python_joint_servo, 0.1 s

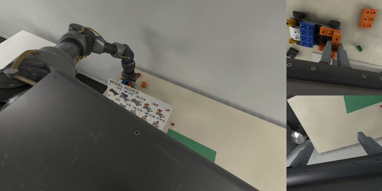R joints -4 135 2 124 -58 34 136, 357 -478 549, 0 0 -100, 0 100 0, 110. L joints 66 43 -107 77 -53 -10 -49, 487 385 80, 0 0 -100, 12 -99 0, 14. Torso joints 884. Base. Head 32 62. Camera 105 34 830, 40 25 -88, 53 -85 0
right.servo_j([-0.074, 2.365, 0.029, 2.159, -1.009, 0.598, 2.380])
right.gripper.move(0.110)
left.servo_j([1.144, 0.742, -1.868, 1.343, -0.933, -0.176, -0.857])
left.gripper.move(0.014)
torso.move(0.884)
base.move(0.000, 0.000, 0.000)
head.move(0.557, 1.080)

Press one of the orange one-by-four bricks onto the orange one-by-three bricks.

left.servo_j([1.142, 0.741, -1.869, 1.340, -0.930, -0.177, -0.859])
left.gripper.move(0.000)
